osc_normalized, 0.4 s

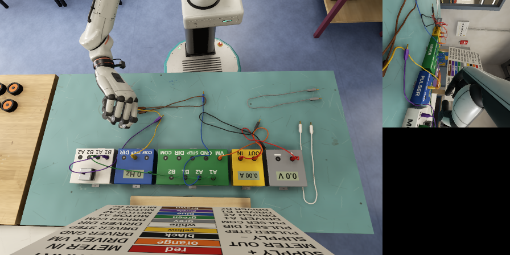R 743 -371 142, 78 -36 -51, 52 83 21, 4, tips 24 48 154, 25 86 157, 9 61 105, -14 57 94, -30 56 85. Base. Camera 983 -98 774, -32 -2 -95, 7 100 -5

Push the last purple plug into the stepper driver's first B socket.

[-0.085, 0.125, -0.012, 0.257, 0.155, 0.035, 0.94, 0.000, 0.000, 0.000, 0.000, 0.000, 0.000, 0.000, 0.000, 0.000, 0.000, 0.000, 0.000, 0.000, 0.000, 0.000, 0.000, 0.000, 0.000]
